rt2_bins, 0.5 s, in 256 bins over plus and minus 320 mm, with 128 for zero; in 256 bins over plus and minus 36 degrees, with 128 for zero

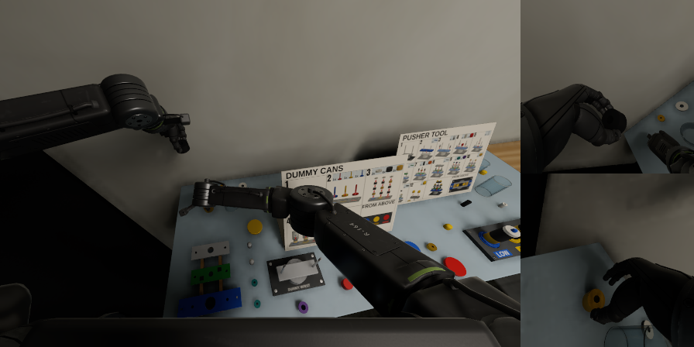R 482 219 51, -1 0 -100, 86 50 -1, 51, tips 12 7 104, 20 71 105, 5 71 105, -9 33 56, -18 33 50. L 519 233 320, 0 0 -100, -99 -17 0, 31, tips 12 -16 104, 20 -60 105, 6 -59 105, -9 -36 47, -18 -35 43. Base. Head 0 50. Camera 131 3 651, 64 0 -77, 0 -100 0

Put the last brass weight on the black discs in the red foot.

0 128 128 128 128 128 128 92 128 128 128 128 128 128 128 128 128 128 128 128 128 128 128 128 128 128 128 128 128 204 128 128 128 128 128 128 128 128 128 128 128 128 128 128 128 128 128 128 128 128
